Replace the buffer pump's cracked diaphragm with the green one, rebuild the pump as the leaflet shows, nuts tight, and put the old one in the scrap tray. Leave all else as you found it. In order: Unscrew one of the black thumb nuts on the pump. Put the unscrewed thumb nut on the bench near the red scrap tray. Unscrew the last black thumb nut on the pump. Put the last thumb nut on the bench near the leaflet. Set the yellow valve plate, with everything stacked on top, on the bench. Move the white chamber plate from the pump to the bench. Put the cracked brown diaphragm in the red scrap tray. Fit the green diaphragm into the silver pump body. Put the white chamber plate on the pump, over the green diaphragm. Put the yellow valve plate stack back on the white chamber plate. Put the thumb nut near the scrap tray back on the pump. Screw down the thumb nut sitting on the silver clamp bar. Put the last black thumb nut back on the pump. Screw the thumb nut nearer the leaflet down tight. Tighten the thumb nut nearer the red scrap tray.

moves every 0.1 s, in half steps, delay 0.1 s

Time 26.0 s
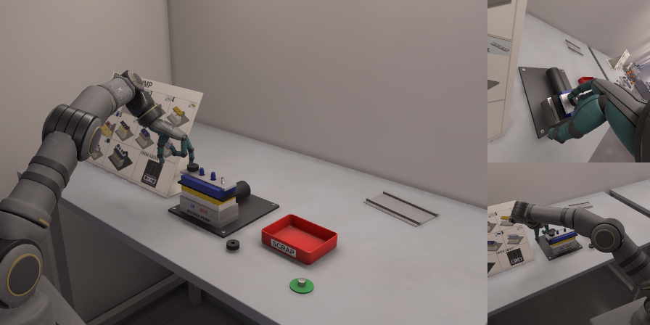C522 R455616539500600500598500482040t513503605i515576605m505536562e422567462

R535498453i499500500
R549498482i499502500
R547498512
R536498530
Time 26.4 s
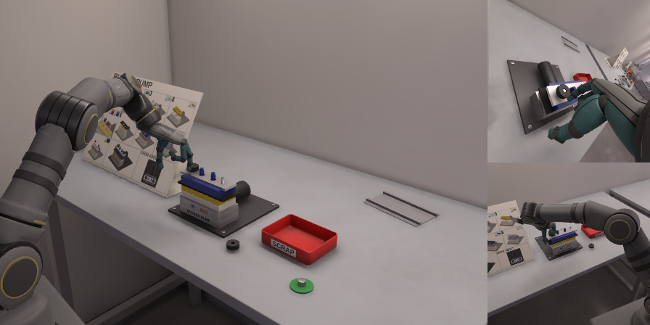C522 R460616532500600500598500481038t513504605i512573605m505536562e425564457

R516500541i501504500
R499500544
R477500536
R466500524i501496501
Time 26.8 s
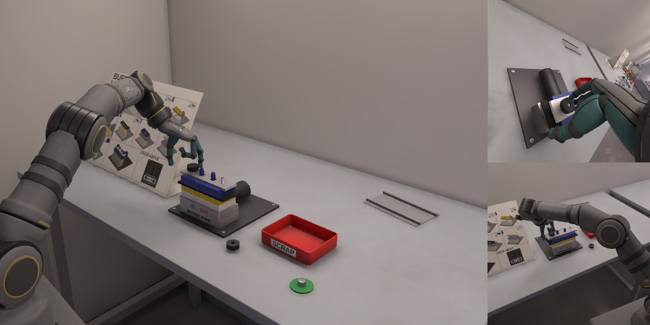C522 R463616539500600500598500481042t513504605i512580604m505536562e425572464

R451498502i501494502
R450500481i500492502
R470498455i499491501
R501498439i497493500
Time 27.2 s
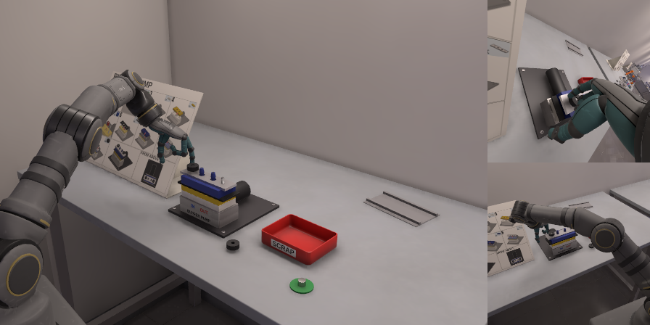C522 R455616540501600500598499482040t513503605i515576606m505536562e423567462

R532498453i499499499
R548500480i499503500
R547500512
R536498530i500503500
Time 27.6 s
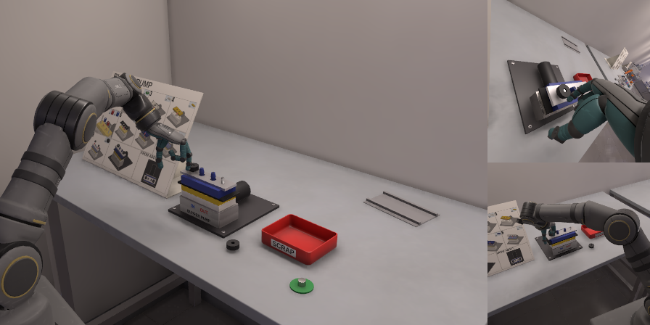C522 R459616532500600500598500482038t513504605i513572606m505536562e424563457

R516500541i501504499
R499500544
R478500537i502498500
R464498525
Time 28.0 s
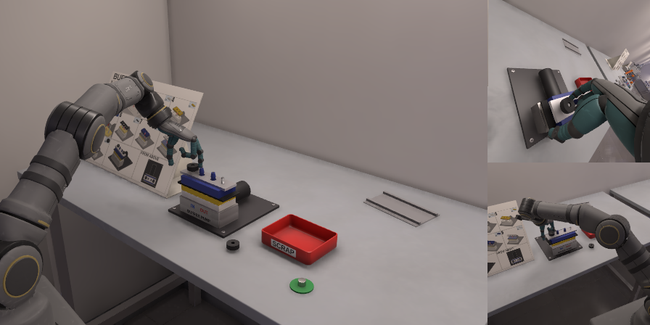C522 R463616539500600500598500481042t513504605i512580604m505536562e424572465

R453498501i501495501
R451498480i500494501
R472498454i499493501e505446454
R501498439i499495500
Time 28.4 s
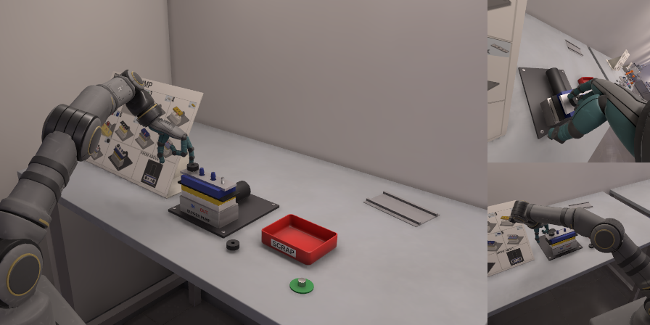C522 R456616540500600500598500482041t513503605i516577605m505536562e422570464

R532498453i499499500
R549498482i499502500
R547500512
R536500527i500504500
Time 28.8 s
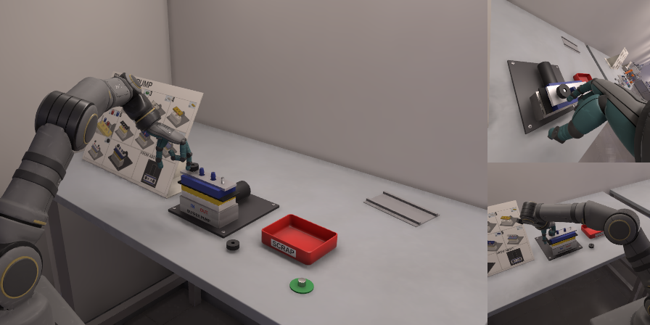C522 R460616533500600500598500481038t513504605i512572606m505536562e425564457

R521500527
Ri502501500
Ri502499500
hold
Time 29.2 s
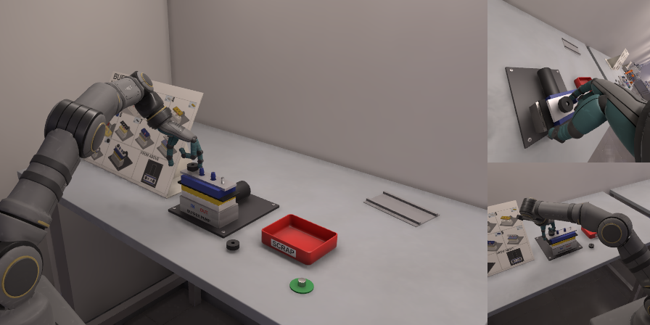C522 R464616536500600500598500481041t513504605i512578605m505536562e426568461

Ri502497500
R500498503
R497498515i501496501
R491498527i501495501
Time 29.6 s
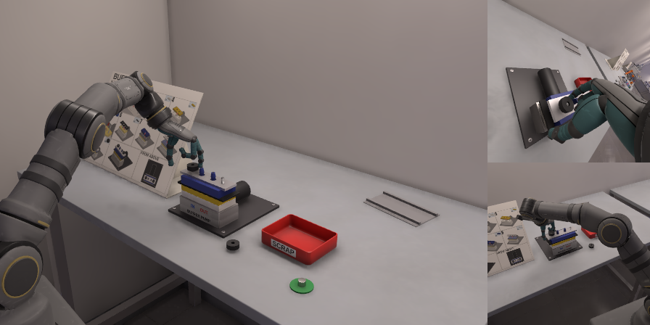C522 R464616537500600500598500481042t513503605i513579605m505536562e426569461

R478500530
R464500523i501493501
R453498501
R451498480i499492500
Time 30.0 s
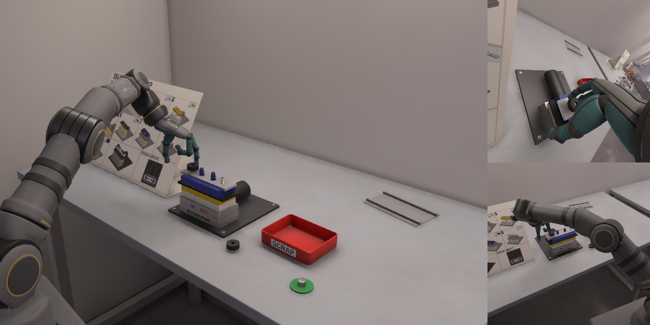C522 R458616541500600500598500482041t513503605i515577606m505536562e423572465

R473498455
R503498442i499500500
R533498454i499504500
R548498480
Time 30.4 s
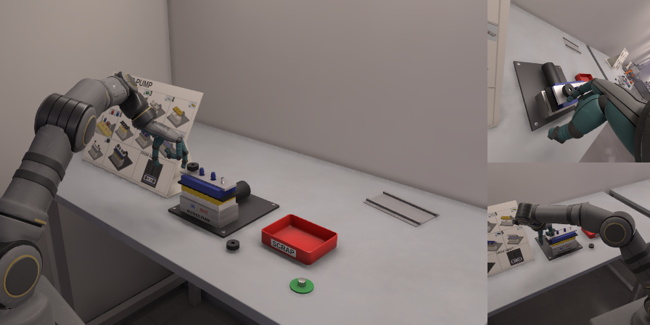C522 R457615533501600500598499482039t513503605i513573606m505536562e423563457

R547500512
R536500530i500502500
R516500541
R499500544
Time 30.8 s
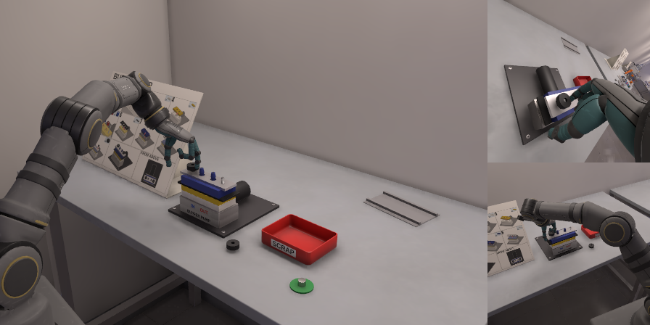C522 R463615536500600500598500481041t513504605i511578605m505536562e425568461

R478500537i503498500
R466500524i503495501
R451498502
R451498480i500495500
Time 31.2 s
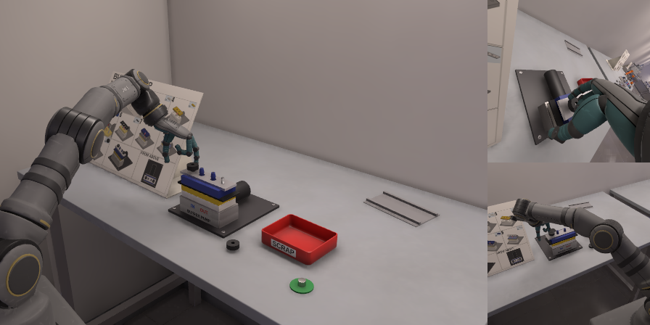C522 R458616541500600500598500481040t513503605i514576606m505536562e423572465

R475498454e506446452
R503498442i499500500
R534498456
R549498482i499502500
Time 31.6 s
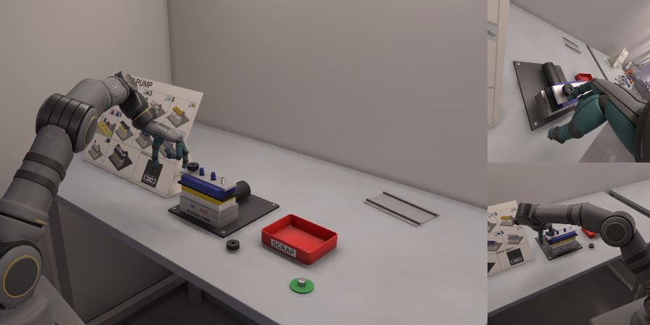C522 R456615533501600500598500482040t513503605i513575605m505536562e424563457

R547500512
R536500527
R528500524
R527502509500494500500
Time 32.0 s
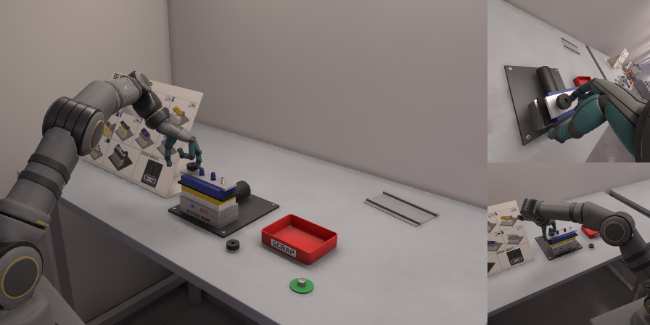C522 R464615536500600500598500481041t513504605i512578605m505536562e426568460

R528502496500462500500i501497501
R525502493501426502500t500502500i500496500
R515502493501402502500t500507500i500495500
R506500495503402500500t500504500
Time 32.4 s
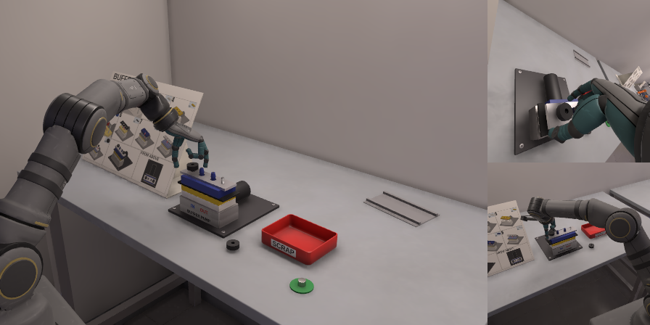C522 R468616536500600499600500510038t513504605i513574605m505536562e428564455

R503498498502432499500t500503500i500495500
R502498499502466499500t500502500i500495500
Rt500503500i500495500
Rt500503500i500495500
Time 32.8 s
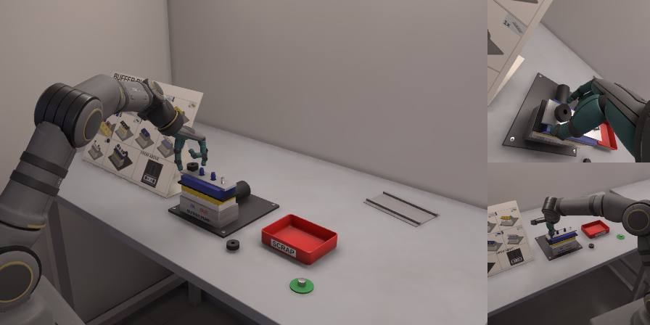C522 R468616536501600500588500547030t513509605i513568605m505536562e430557445

Rt500504500i500495500
Rt500504500i500495500
Rt500504500i500495500
Rt500504500i500495500
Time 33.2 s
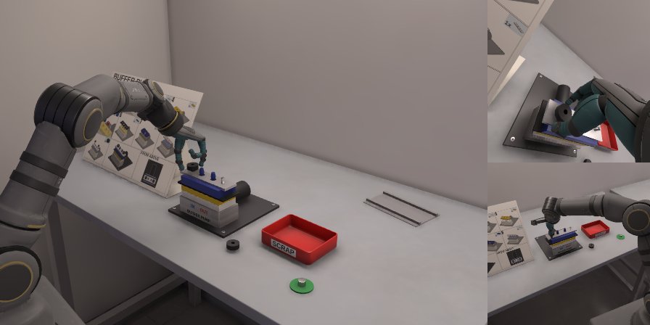C522 R468616536500600500588500547023t513513605i513562605m505536562e430557445

Rt500504500i500495500
Rt500505500i500495500
Rt500505500i499500500
Rt500505500i500501500
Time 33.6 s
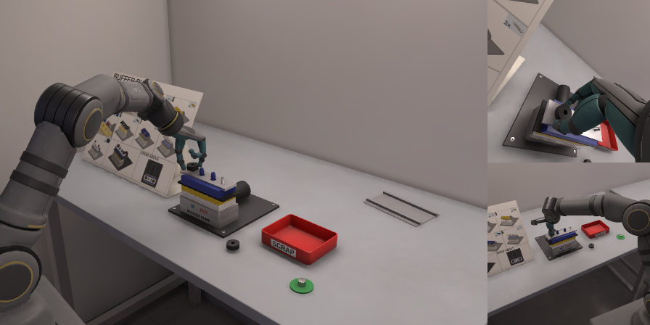C522 R468616536500600500589500547017t513518605i513559606m505536562e430557445

Rt499505500
Rt499505500
Rt500503499i501495499
Rt501510497i501486497m500500498
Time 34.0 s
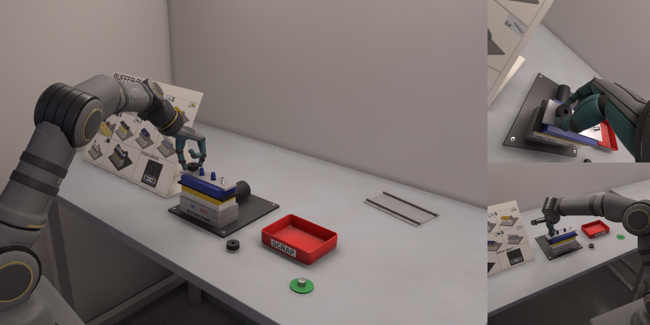C522 R468616536500600500589500547014t512522605i513560606m505536562e430557445

Rt502517494i502480494m500500497
Rt502520493i502479493
Rm500500497
Rm500500497
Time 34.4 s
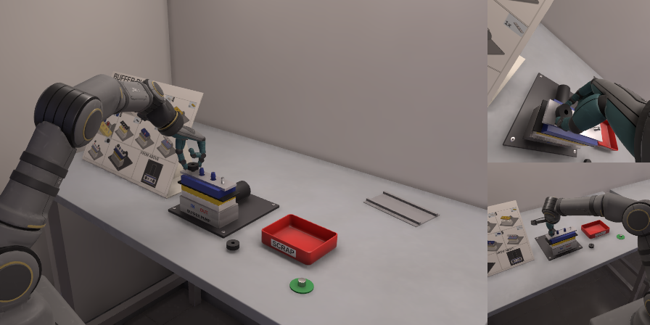C522 R468616536500600500589500547012t513523604i512558605m505536560e430557445

hold
Rt502519494m500500497
hold
R502498499500498500500
R502492499500488500500m500500498
